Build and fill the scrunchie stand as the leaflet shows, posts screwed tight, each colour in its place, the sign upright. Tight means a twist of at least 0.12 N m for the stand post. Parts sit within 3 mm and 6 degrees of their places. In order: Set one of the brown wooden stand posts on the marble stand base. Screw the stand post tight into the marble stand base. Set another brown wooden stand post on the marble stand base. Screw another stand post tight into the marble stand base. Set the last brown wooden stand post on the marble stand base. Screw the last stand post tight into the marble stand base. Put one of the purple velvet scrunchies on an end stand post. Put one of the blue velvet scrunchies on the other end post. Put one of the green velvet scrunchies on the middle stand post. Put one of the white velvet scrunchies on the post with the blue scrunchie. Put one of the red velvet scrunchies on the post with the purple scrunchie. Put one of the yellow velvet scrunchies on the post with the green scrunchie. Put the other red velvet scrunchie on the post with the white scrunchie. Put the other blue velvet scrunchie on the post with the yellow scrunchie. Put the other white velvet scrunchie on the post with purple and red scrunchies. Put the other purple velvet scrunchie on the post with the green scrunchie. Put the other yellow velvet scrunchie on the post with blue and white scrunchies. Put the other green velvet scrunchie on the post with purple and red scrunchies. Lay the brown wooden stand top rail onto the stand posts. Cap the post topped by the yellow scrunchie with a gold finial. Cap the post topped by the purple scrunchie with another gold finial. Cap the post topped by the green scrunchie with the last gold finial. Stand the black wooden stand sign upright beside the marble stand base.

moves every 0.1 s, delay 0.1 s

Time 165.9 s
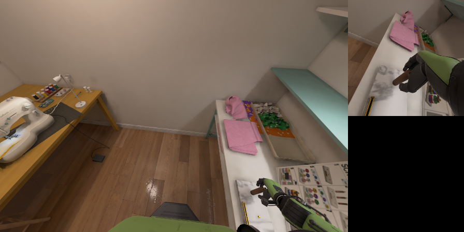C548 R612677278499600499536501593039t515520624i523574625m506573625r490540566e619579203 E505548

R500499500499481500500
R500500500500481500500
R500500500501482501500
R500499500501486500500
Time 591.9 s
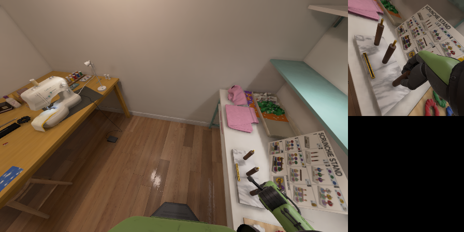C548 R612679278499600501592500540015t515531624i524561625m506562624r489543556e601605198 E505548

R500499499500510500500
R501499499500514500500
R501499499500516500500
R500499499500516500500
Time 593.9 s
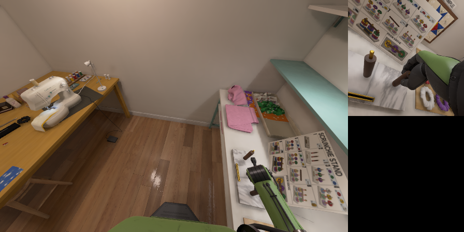C548 R613679278500600501591500458015t514532624i524560625m506563624r489543556e589622214 E505548

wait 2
Rt506526490i497487495m499489495
Rt502509498i499496499m500496499
Rt500499500i500501500m500501500
Rt500498500i500502500m500502500
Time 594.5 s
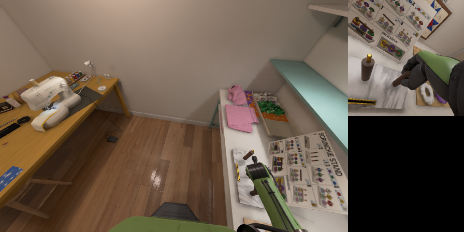C548 R613679278501600501588500453016t514531624i525561625m506563625r489543556e588623215 E505548

Rt500497500i500503500m500503500
Rt500497500i500504500m500504500
R500500500t500489500i500511500m500510500r500498504
Rt501491500i499510500m500507500r501499505
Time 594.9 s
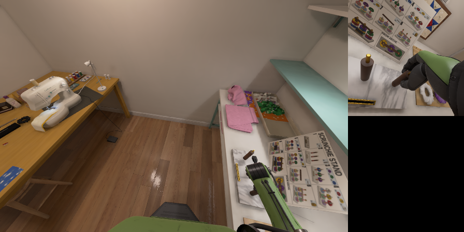C548 R613678278501600500588499453024t514527624i525565625m506567625r489543556e589623216 E505548

Rt501494500i499507500r501499505
Rr500499506
Rm500501500r500499505
R500500500500497500500r500499504
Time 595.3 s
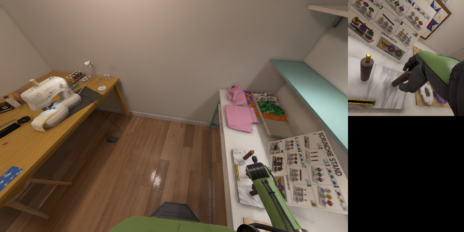C548 R613678278501600500588499453039t515519624i524574625m506573625r490541563e589623216 E505548

R500500500500492500500
R500500499500487501500r500500501
R500500500500483501500
R500500500500481501500
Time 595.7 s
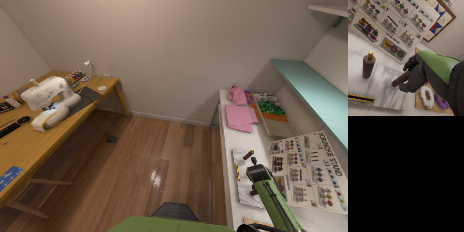C548 R613679278500600500594500465040t515519624i524574625m507574625r490540566e590621211 E505548

R500500500500480500500
R499500500501480500500
R499499500501480500500
R499499500500480500500
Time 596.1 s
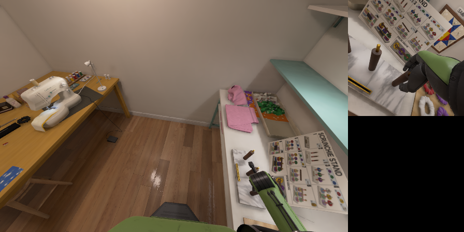C548 R613678278499600501600501494040t515519624i524574625m506574625r490540566e594615205 E505548

R499500500500481500500
R499500500500481500500
R499500500501480499500
R500500500501480499500
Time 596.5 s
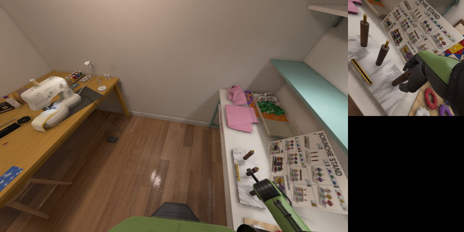C548 R612678278499600500597501523040t515519624i524574625m506574625r490540566e599609200 E505548

R500501500500481499500
R499501500500481499500
R499501500501480500500
R500500500501480500500
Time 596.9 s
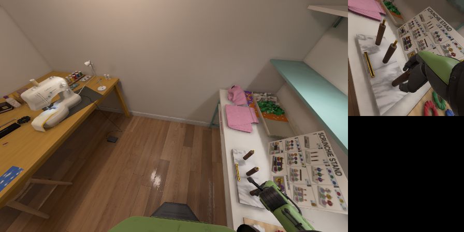C548 R612678278500600500587500550040t515519624i524574625m506574625r490540566e605600197 E505548

R500500500500481500500
R500500500500481500500
R500500500500481500500
R500500500500480500500
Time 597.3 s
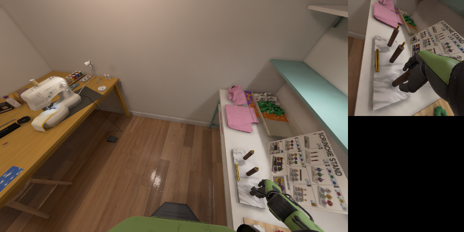C548 R612679278500600501569499573040t515519624i524574625m506574625r490540566e611591197 E505548

R500500500500480500500
R500500499499481501500
R499499500499481501500
R500500500500480500500
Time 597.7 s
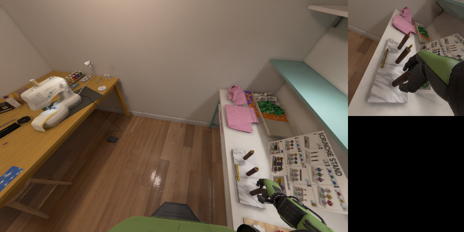C548 R612679278500600500545500589040t515519624i524574625m506574625r490540566e616583200 E505548

R500500500500480500500
R500500500500481500500
R499500500501482500500
R500500500501485500500
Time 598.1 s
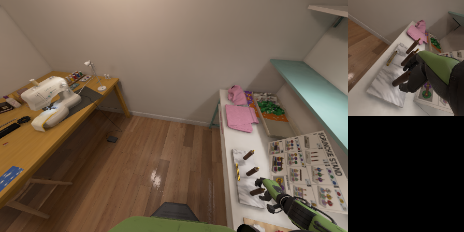C548 R612679278500600500517500599040t515519624i524574625m506574625r490540566e619578204 E505548

R500500500501490500500
R500499500500495500500
hold
hold
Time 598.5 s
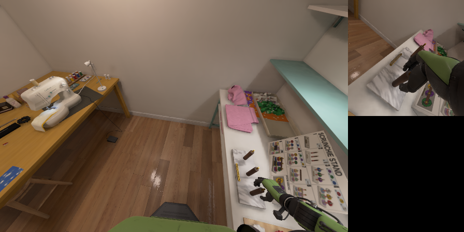C548 R612678278500600501504499600040t515519624i524574625m506574625r490540566e620576205 E505548

R499500500500500500500
hold
Rt500504500i500497500m500497500
R500500501t500512500i500489500m500489500
Ri500489500
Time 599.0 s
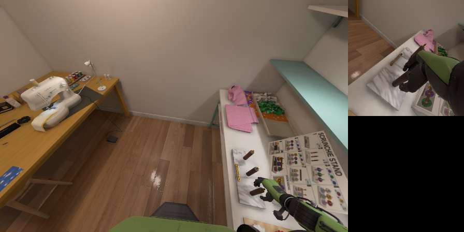C548 R612678278500600502504498600032t515523624i524571625m507571625r490540566e620576205 E505548

Rt500511500i500489500m500489500
Rt501504499i499498500m500499500
Rt502519493i498493497m499493496r500500498
Rt504535484i497485494m499485492r500500497
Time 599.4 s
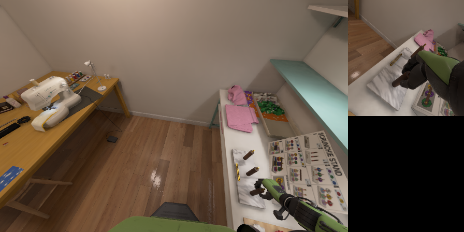C548 R612678278500600502504498600018t515530624i523563625m506564625r490540566e620576205 E505548

Rt505541478i497481491m499481490
Rt505539479r500500497
R500500501t505540478i497479491m499479490r500500497
Rt505539479
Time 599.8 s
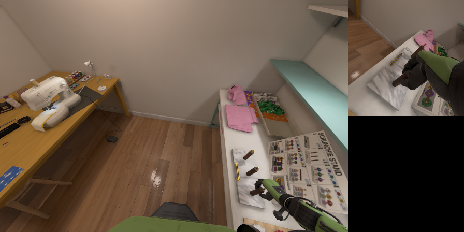C548 R612679278500600502504498600015t516533623i523562624m507563624r490540562e620576205 E505548

Rr500500497
hold
Rt504539479i498480492m495480490r500501497
R500500501499502500500t503533485i499484494m496483492r500501497
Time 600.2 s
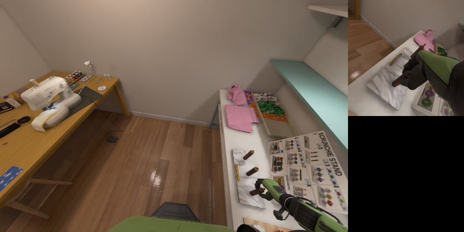C548 R612678278500600502504498600016t516532624i523562624m508563624r490541558e620576205 E505548

R500500501499506501500t502527489i499487496m497486494
R500500502499510501500t503530487i498486495m501486494r500501499
R500500501499514500500t503533485i497485495m499484493r500502499
R500500501499515500500t505536482i497484494m500483492
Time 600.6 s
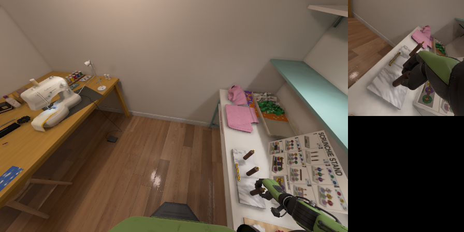C548 R611678278499600500518500598015t513532624i524560624m505563624r490542556e620577204 E505548

R501500500500515500500t506536483i497485494
R501500500500516500500t507535484
R501500500500516499500t508534484i497487495
R501500500500516499500
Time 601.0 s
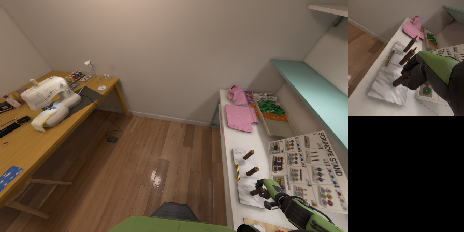C548 R612678278499600500539500592015t511532624i524559624m508563625r490543556e617582201 E505548

R501499500500516500500t509533485i497488495m498483492
R501499500500516500500
R501500499500515500500t510532485
R501500499500512500500
